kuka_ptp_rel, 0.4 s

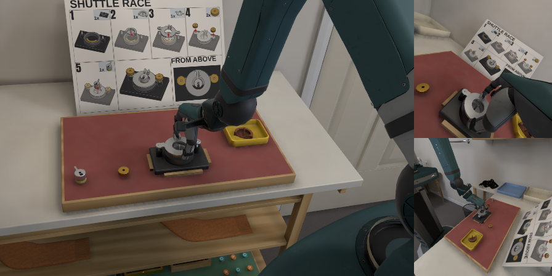R joints 2 46 121 -31 15, 589 1 81, 15 15 -98, 96 -25 11, 40, tips 16 9 124, 15 83 125, 6 45 63. Torso joints 716. Base. Camera -46 398 689, 63 -47 -62, -53 -84 9

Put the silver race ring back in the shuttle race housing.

PTP_REL {A1 -0.01, A2 0.46, A3 -0.21, A4 -0.25, A5 0.01}
GRIP(24.6)
